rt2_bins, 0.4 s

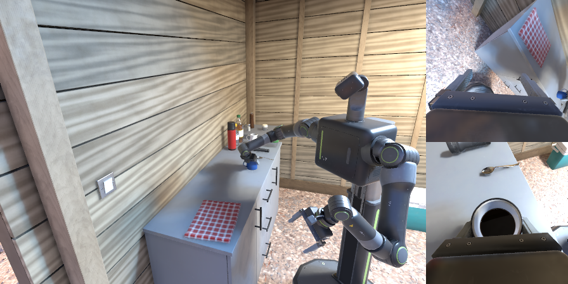R 185 -703 47, -57 -37 -74, -55 84 0, 84. L 496 177 160, 33 -49 -80, -9 -86 50, 110. Camera 1047 769 830, -33 -88 -34, -93 37 -6

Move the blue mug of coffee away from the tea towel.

0 128 128 132 128 128 128 83 128 128 128 128 128 128 0
